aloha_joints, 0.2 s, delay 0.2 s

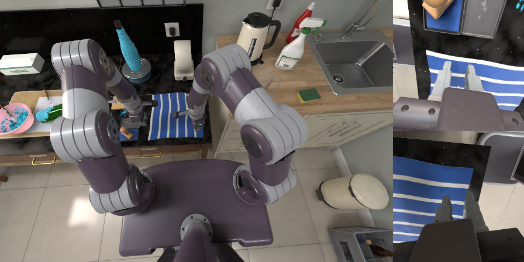R joints -27 26 43 92 1 18 101, 373 -26 85, 0 1 -100, -96 -26 -1, 26. L joints 8 32 32 98 0 16 79, 421 240 86, 2 0 -100, 100 -5 2, 26. Torso joints 764. Camera 3 -3 818, 42 -3 -91, -7 -100 0
[0.141, 0.563, 0.567, 1.704, 0.006, 0.287, 1.379, 0.28, -0.479, 0.449, 0.756, 1.609, 0.011, 0.319, 1.771, 0.28, 0.764]

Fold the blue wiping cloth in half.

[0.132, 0.473, 0.664, 1.864, -0.020, 0.142, 1.406, 0.28, -0.427, 0.428, 0.792, 1.656, 0.013, 0.257, 2.023, 0.28, 0.764]
